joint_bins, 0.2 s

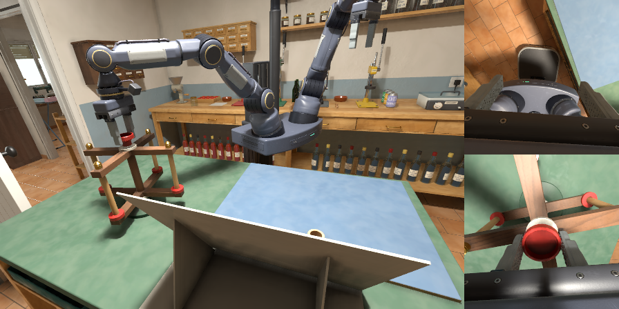R joints 79 32 -25 41 16 89 45, 60 -777 256, 0 0 -100, 63 -78 0, 50. L joints -46 27 2 60 -15 108 45, 378 -9 469, 0 0 -100, 0 -100 0, 110. Torso joints 593. Base. Camera 766 -880 459, -74 53 -42, 61 79 -7

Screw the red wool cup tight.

124 131 116 126 136 131 206 94 128 128 128 128 128 128 128 255 128 128 128 128
